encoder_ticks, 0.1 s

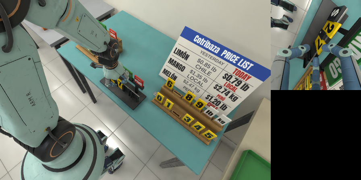R joints -13 3 139 -6 23 19, 315 71 959, 14 2 -99, 99 -1 14, 34, tips 0 -25 146, 22 12 146, -22 13 147. Torso joints 280. Base. Camera 70 -254 1561, 38 32 -87, 67 -74 2
1901,2082,3632,1976,2306,2261,34,0,-25,146,22,12,146,-22,13,147,280,0,0,2048

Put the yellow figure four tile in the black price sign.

1970,2031,3670,2020,2327,2153,34,0,-26,147,22,12,146,-22,13,146,280,0,0,2048
